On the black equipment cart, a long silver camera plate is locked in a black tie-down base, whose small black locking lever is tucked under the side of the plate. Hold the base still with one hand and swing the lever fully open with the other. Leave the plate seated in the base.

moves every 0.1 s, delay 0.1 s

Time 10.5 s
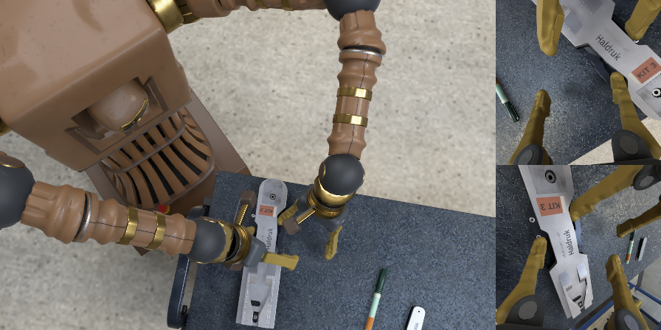C576 R512730261552585500573455448099e420640276 L529734266481590461421510561100e542666363

L505501497
L509501496
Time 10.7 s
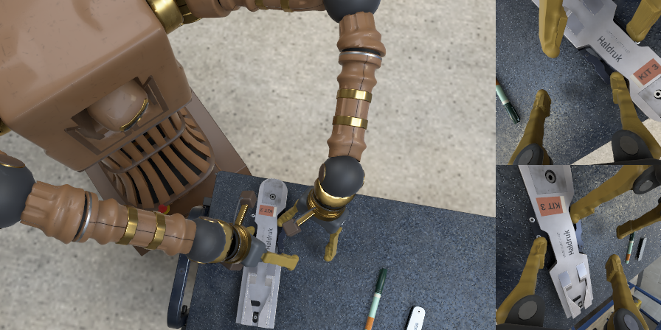C576 R512730261552585500573455448099e420640276 L529734265481590461421510560100e542666362

L511501496
L511501496e497505486
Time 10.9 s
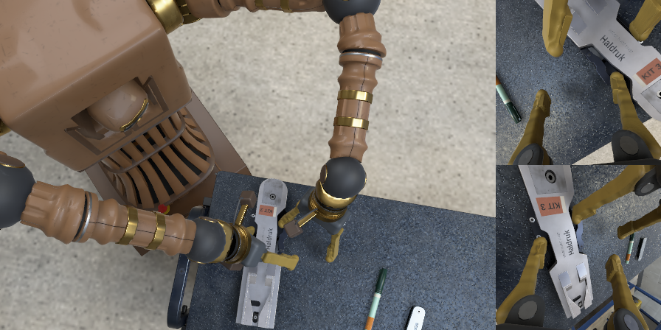C576 R512730261552585500573455448099e420640276 L530734265481590461421510560100e542666362

L510499496498500499500e498506488
L509498496497500498500
